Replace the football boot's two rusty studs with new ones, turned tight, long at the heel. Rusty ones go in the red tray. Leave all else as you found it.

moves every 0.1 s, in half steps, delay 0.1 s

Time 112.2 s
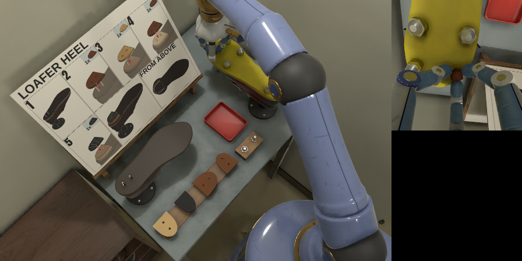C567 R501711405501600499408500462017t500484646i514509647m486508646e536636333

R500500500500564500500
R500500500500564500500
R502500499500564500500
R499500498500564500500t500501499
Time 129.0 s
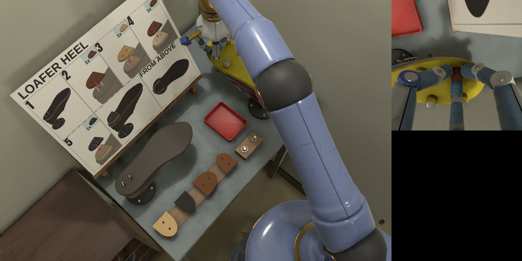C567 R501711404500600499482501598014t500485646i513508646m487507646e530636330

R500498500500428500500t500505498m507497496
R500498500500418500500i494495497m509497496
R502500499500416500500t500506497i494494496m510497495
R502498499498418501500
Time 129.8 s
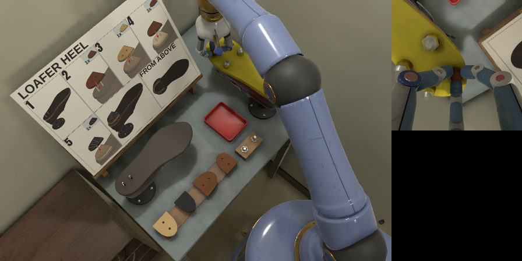C567 R501711405501600499405501531013t500485646i512508645m487506646e534636332

R502498499500418500500
R502498499500418500500
R500498500498418501500
R500498500498418501500
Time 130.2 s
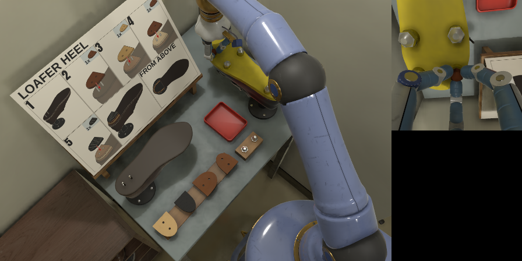C567 R501711405501600499404501472013t500486646i512508645m487506646e536636333

R502498499501416502500
R501498497501418502500i494493496m510498496
R502498499500418500500
R500498500500416500500
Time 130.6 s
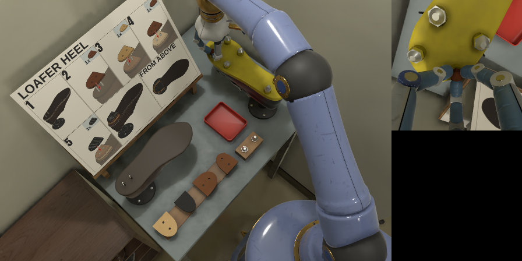C567 R500711404501600499436500423013t500485646i512508645m487507646e539636334

R500498500500418500500
R502498499500418500500
R502500499500418500500
R500498500500434500500
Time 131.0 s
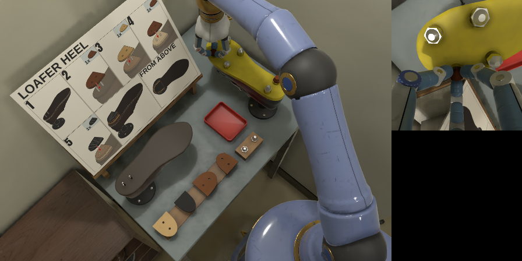C567 R500711404501600500498500400013t500485646i512507645m488507646e542636335

R500498500498468501500
hold
R502498499500500500500
hold
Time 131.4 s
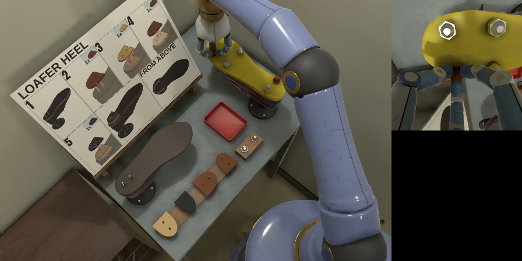C567 R500711404501600500513499401013t500485646i513507645m488507646e542637336

hold
hold
R500498500
hold
R500496500
hold
hold
R500500500
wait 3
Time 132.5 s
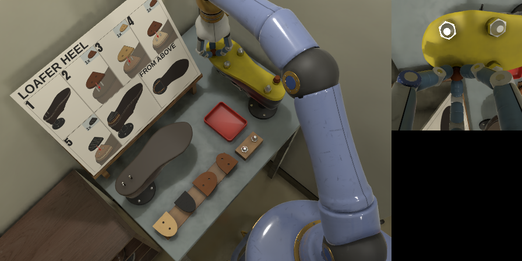C567 R500711404501600500513500401014t500485646i513508646m487507646e542636336

hold
hold
hold
hold
Ri492495496m508496496
hold
hold
hold
hold
hold
hold
hold
hold
Rt500504499i495497498m505497498
Rt500501500i499500500m501499500
Rt500499500i501500500m499500500
hold
Rm501500499
hold
Rt500501500i499499500
hold
hold
Rt500501499i498499499
hold
Rt500502499
hold
Rm502499500
Rt500501500i498499499m503499499
Rt500503499i494496497m506497497
Rt500506497i491495495m509495495
hold
Ri491495496
Rt500505498
hold
hold
R500498500
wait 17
Rt500503499i495497498m505497498
Rt500501500i499499500m501499500
R500500500t500499500i501500500m499500500
Rt500498500i501501500m499501500
Ri502501499m498501499
Rt500497500i502501500m498501500
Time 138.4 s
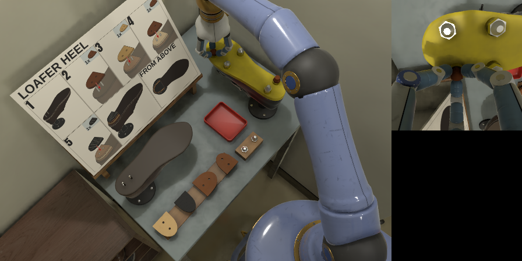C567 R500711404501600500513500401016t500483646i514508646m486508646e542636336

Rt500498500i502501500m498501500
Ri502502500m498502500
Rt500498500i502502500m497502500
Ri502501500
Rt500498501m498501501
hold
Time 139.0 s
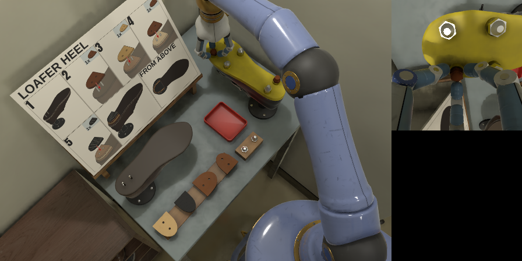C567 R500711404501600500513500401024t500480646i517510646m483510646e542636336

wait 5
R500498500500510500500
R500498500500534500500
R500500500500554500500
R500500500500562500500
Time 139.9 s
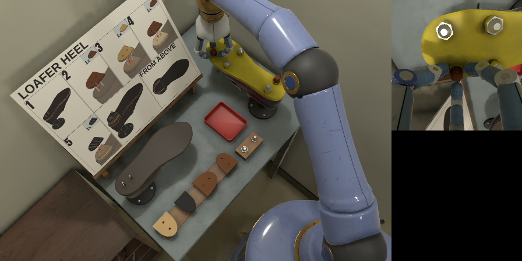C567 R500711404501600500497500400026t500479647i518510646m482511647e541636335

R500500500502564499500
R500500500502564499500
R499500498500564500500
R499500498500564500500
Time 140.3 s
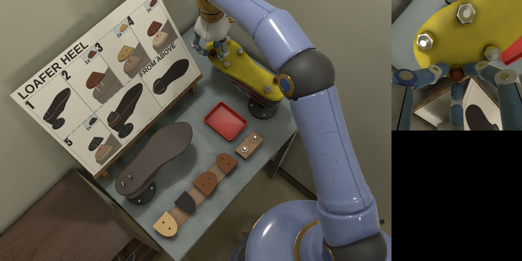C567 R500711404501600500453501412026t500479647i518510646m482511647e539636334

R502498499500564500500
R502498499500564500500
R500500500502564499500
R500500500502564499500
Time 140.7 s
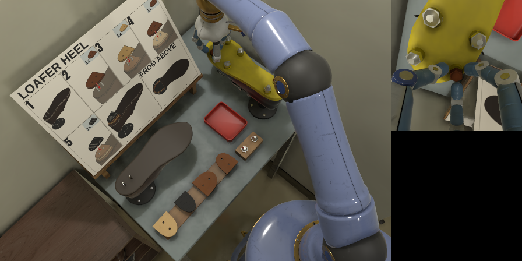C567 R500711404501600500422500438026t500479647i518510646m482511647e538636334

R500500500500564500500
R500498500500564500500
R501500502500564500500
R501500502502564499500
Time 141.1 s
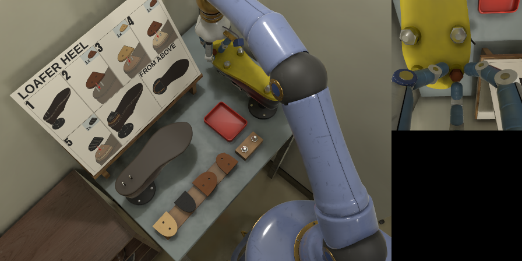C567 R501711405501600500401501485026t500479647i518510646m482511647e536636333

R500500500500564500500
R499498498500564500500
R500500500500564500500
R500500500502562499500
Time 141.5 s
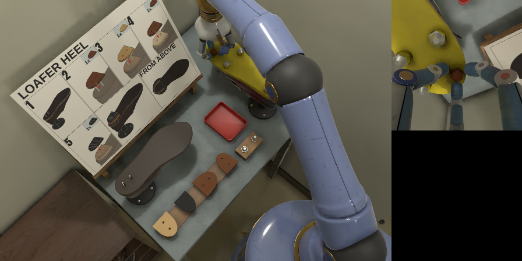C567 R501711405501600499405501532026t500479647i518510646m482511647e534636332

R500500500502564499500
R502500499501564502500
R500500500501564502500
R500498500500564500500
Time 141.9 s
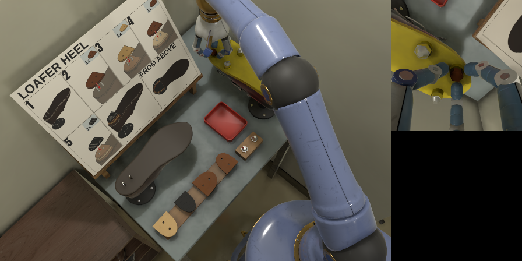C567 R501711405501600500429501571026t500479647i518510646m482511647e532635331

R500498500502564499500
R500500500502562499500
R500500500500564500500
R500500500500554500500
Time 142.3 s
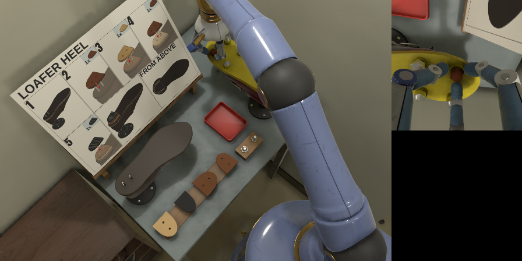C567 R501711404501600500468500595026t500479647i518510646m482511647e530636330

R500500500500530500500
R499500498500510500500
hold
hold
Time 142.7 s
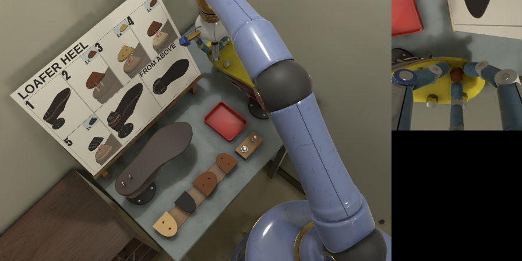C567 R501711404501600500488501599026t500479647i518510646m482511647e529636330

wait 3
Rt500505500i497498501m504498500
Rt500506500m505497500
Rt500506500i496498500
Rt500506500i495497500m505497500
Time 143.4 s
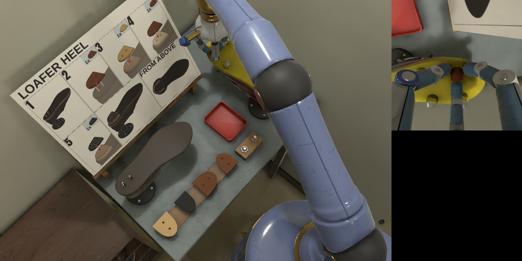C567 R501711404501600500487501599020t500483647i516509647m484509647e530636330

Rt500506500i495497500m505497500
Rt500500499i495497500m501500500
Rt500504498i496498498m504497498
R500500500t500507496i492496495m508495495
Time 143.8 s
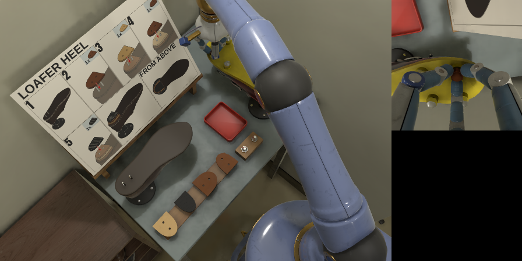C567 R501711404501600500487501599014t500485647i513507648m486508648e530636330

hold
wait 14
R500498500500494500500
R500498500500484500500
R500498500500474500500
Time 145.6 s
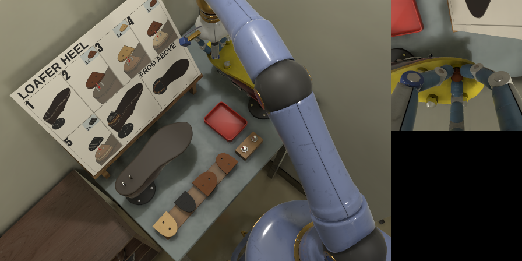C567 R501711404501600500484501599013t500486647i512507647m487508647e530636330

R500498500500468500500
R500498500500466500500
R502498499500468500500
R502498499500468500500
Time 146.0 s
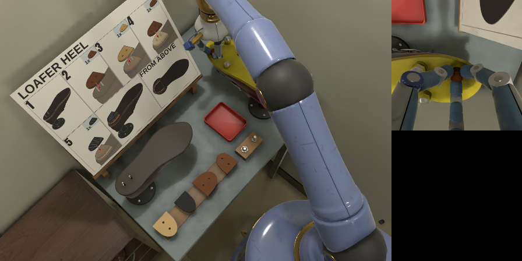C567 R501711404501600500463501593013t500486647i512508647m486507647e531635330

R500498500500468500500i494495496m509497496
R501498502500468500500
R500498500500468500500
R500498500498468501500
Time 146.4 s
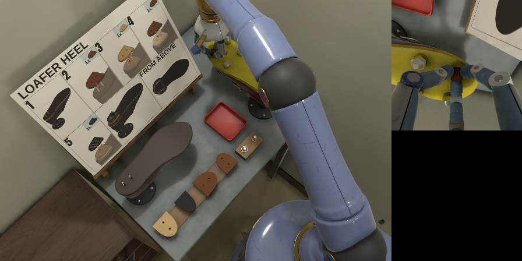C567 R501711404501600500442501582013t500486647i512507647m487507647e532635330

R500498500498468501500
R500498500500468500500
R500498500500468500500
R500498500500468500500
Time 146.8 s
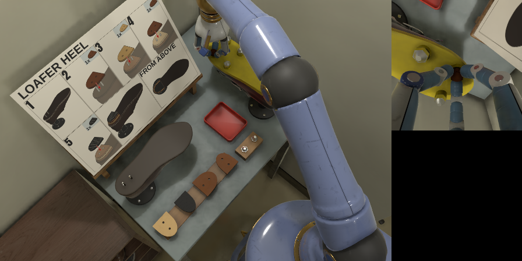C567 R501711404501600500427501568013t500486647i512507647m487507647e532635331

R500498500500468500500
R500498500500468500500
R500498500500470500500
R500498500500474500500i494494497m509497496
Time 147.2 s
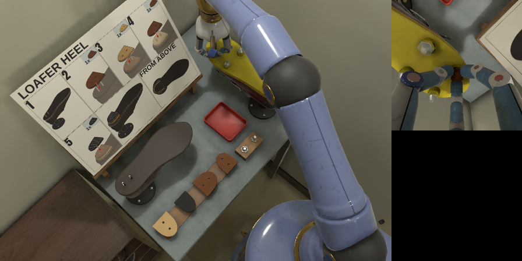C567 R501711405501600500413501549013t500486647i512507646m487507647e533635331

R500498500500484500500
hold
hold
R500498500500498500500
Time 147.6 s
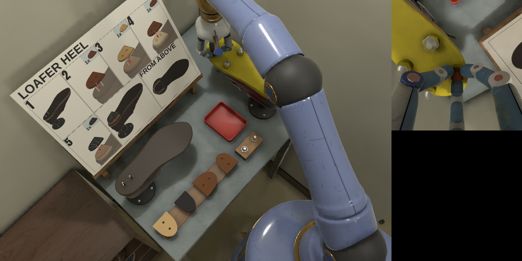C567 R501711405501600500408501538013t500486647i513507647m487508647e534635331

R500498500498476501500
R500498500498446501500
R500498500500428500500
R500498500500424500500t500507497i492495496
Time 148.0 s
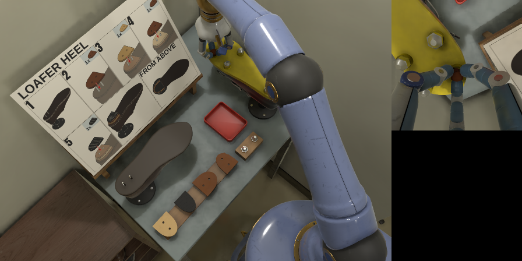C567 R501711405501600500401501514013t500486647i513507647m487508647e535635332

R500498500500422500500t500508496i491494495m510496495
R500498500498424501500t500509496i490494494m511495494
R500498500500424500500
R500498500500424500500
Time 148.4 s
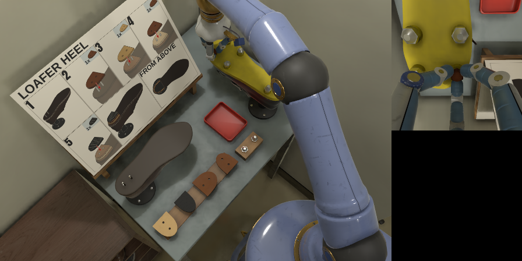C567 R501711405501600500409501460012t500487647i513507647m488508647e538635333

R500498500500422500500
R500498500498422501500
R500498500498422501500
R500498500500424500500
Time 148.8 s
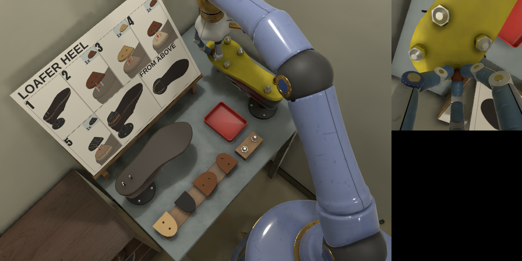C567 R501711405501600500444500417012t500487647i513507647m488508647e540636335

R500498500500424500500
R500498500500424500500
R500498500500424500500
R500498500500448500500
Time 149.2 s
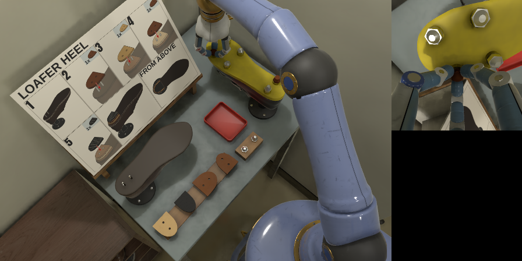C567 R500711404501600500496500400012t500487647i512507647m488508647e542636336

hold
R500498500500496500500t500507497i492494495m509495495
Rt500506497i494494496m508496496
hold
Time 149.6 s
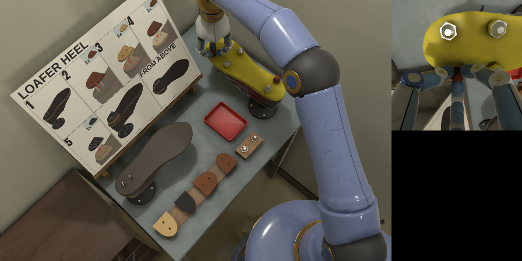C567 R500711404501600500513500401012t500487647i512507647m487508647e542637336

hold
Ri493495496
hold
R500496500
hold
R500494500i492494495m509496495
Rt500507497i491494495m510495495
R500500500t500508496i490493494m511494494
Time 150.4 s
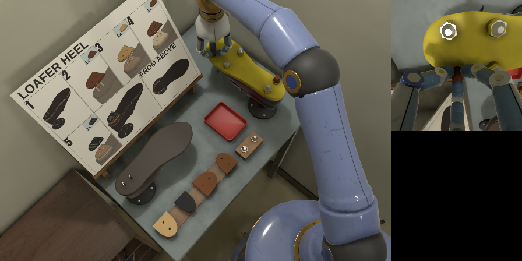C567 R500711404501600500513500401012t500487647i513507647m488508647e542637336

hold
hold
hold
hold
hold
Rt500506497i491494495m509495495
hold
hold
Ri493496496m507495496
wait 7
Rt500503499i496498498m504497498
Rt500501500i499500500m501500500
Rt500499500i501500500m499500500
R500500500t500498500i501501500m499501500
Rt500498499i502501499m498501499
Rt500497500i502501500m498501500
Rt500495500i504502500m496502500
Rt500495500
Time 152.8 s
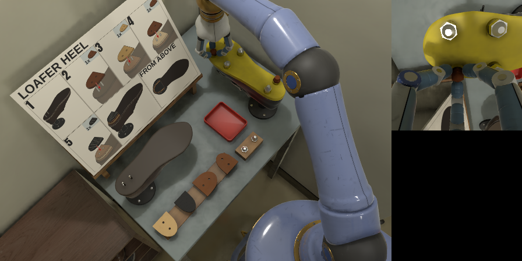C567 R500711404501600500513500401020t500483647i516509647m484510647e542637336

hold
Rm499500500
hold
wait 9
R500500500500512500500
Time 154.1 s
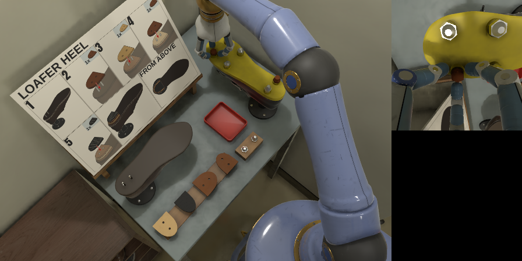C567 R500711404501600500513500401026t500479646i518511647m482511647e542637336

R500500500500536500500
R499498498500556500500
R501498497502564499500
R501500497502564499500
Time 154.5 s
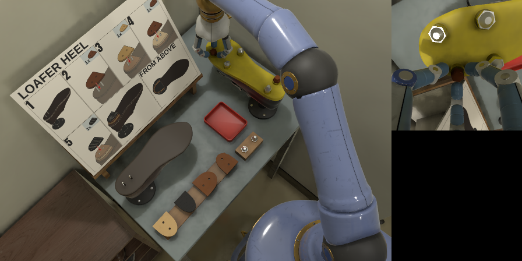C567 R500711404501600500479500402026t500479646i518511647m482511647e541636335

R500500500500564500500
R500500500500564500500
R500500500500564500500
R500500500500564500500
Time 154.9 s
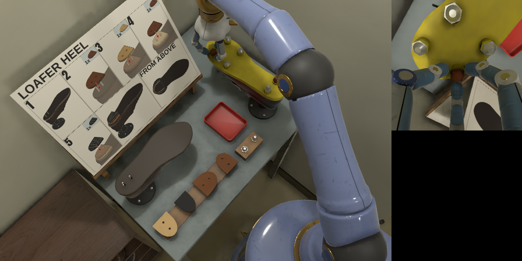C567 R500711405501600500442501419026t500479646i518511647m482511647e540636334

R500500500500564500500
R500500500502564499500
R501498497502564499500
R502498499500564500500
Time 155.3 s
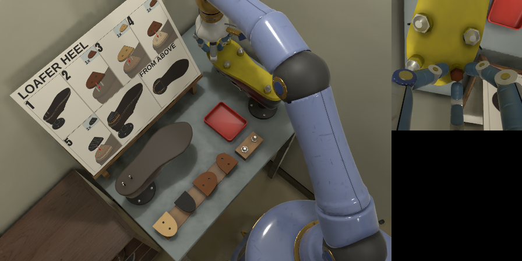C567 R501711405502600500409502459026t500479646i518511647m482511647e537635333

R500500500500564500500
R498500501500564500500
R500500500500564500500
R500500500502564499500
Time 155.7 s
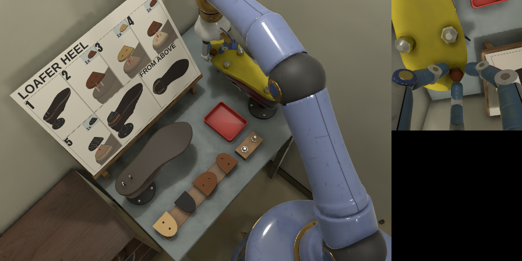C567 R501711405501600500400501504026t500479646i518511647m482511647e535636333

R500500500502562499500
R500498500500562500500
R502498499501564502500
R502500499500564500500
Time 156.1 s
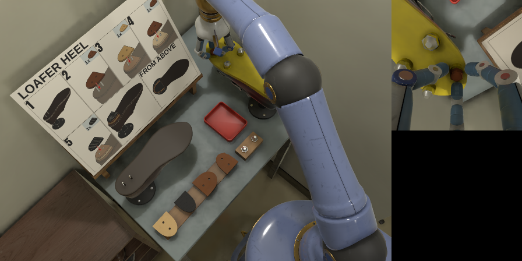C567 R501711405502600500410502543026t500479646i518511647m482511647e534636332

R500500500502564499500
R498500501502564499500
R500500500500564500500
R500500500500564500500
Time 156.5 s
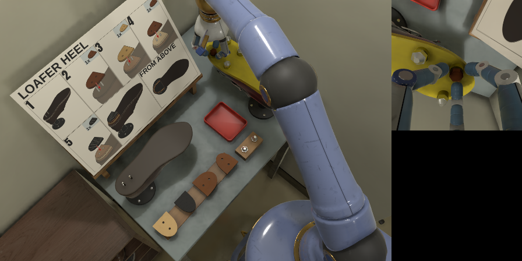C567 R501711405502600500439501579026t500479646i518511647m482511647e532636331

R500500500500564500500
R500500500502564499500
R502500499503552501500
R500500500501528502500
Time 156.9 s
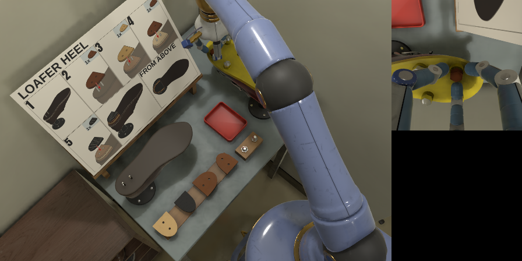C567 R501711405502600500484500599026t500479646i518511647m482511647e530636330

hold
hold
hold
hold
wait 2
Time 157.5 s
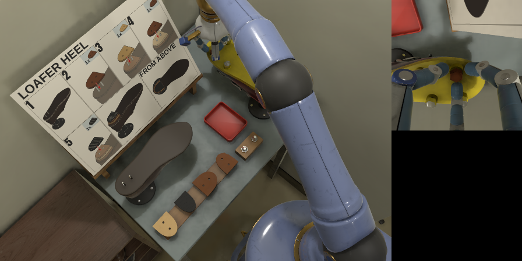C567 R501711405501600500487500599026t500479646i518511647m482511647e530636330

Rt500505500i495497500m505497500
hold
Rm505497500
Rt500505500i495497500m505497500
Rt500505500i495497500m505497500
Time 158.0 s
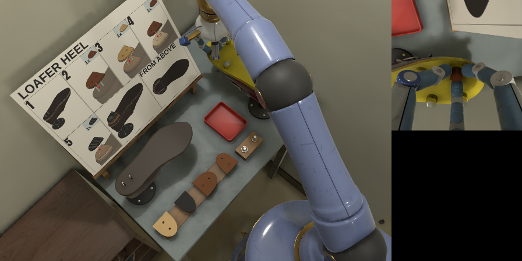C567 R501711405501600500487500599016t500484647i514508647m486508647e530636330

Rt500499500i495497500m501499499
Rt500503498i496498497m505497497
Rt500506497i493495495m509495495
R501500497i493496495
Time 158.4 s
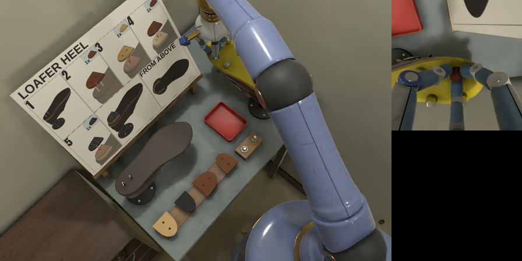C567 R501711405501600500487500599013t500485647i512507647m487508647e530636330

hold
hold
hold
R500498500m508494495
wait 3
Rt500506497i492495496m509494496
hold
Rm509494495
hold
Ri491495495
Rm510494495
Rt500507497
hold
Ri491494495m510493494
hold
R500498500500484500500
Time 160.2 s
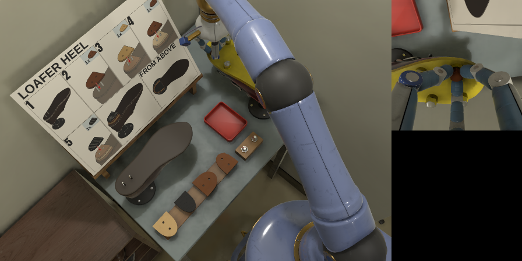C567 R501711404501600500487500599012t500486646i512507647m488508647e530636330

R500498500499454498500
R502498499499428498500
R502498499500418500500
R502498499498418501500
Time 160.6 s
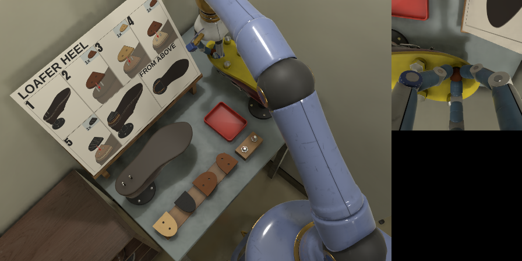C567 R501711405502600500453501588012t500485647i512507647m488507647e531636330

R502498499498418501500t500508496m511495494
R500498500500418500500
R500498500500418500500
R500498500498416501500
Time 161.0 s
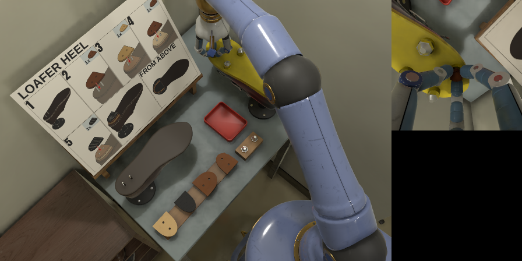C567 R501711405501600500408501539012t500486646i512507647m488507647e534635332

R500498500498418501500
R500498500500416500500
R500498500500418500500
R500498500500418500500
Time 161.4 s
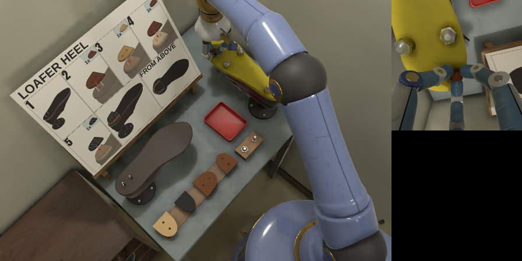C567 R501711405501600500402501480012t500486646i512507647m488507647e537635333

R500498500500418500500
R500498500500418500500
R500498500497418499500
R500498500497418499500
